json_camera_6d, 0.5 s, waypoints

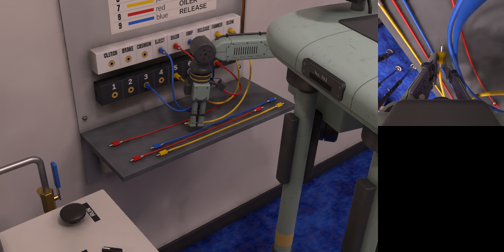R 23 -21 1538, -7 85 52, -16 -52 84, 14. Base. Camera 1637, -1 -85 -53
{"arm": {"position": [0.023, -0.021, 1.538], "rotation": [-0.984, 0.023, -0.179, -0.164, -0.524, 0.836], "gripper": 0.014}, "base": [0.000, 0.000, 0.000]}

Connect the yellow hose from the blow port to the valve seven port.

{"arm": {"position": [0.045, -0.016, 1.528], "rotation": [-0.973, -0.177, 0.146, 0.218, -0.513, 0.830], "gripper": 0.000}, "base": [0.000, 0.000, 0.000]}
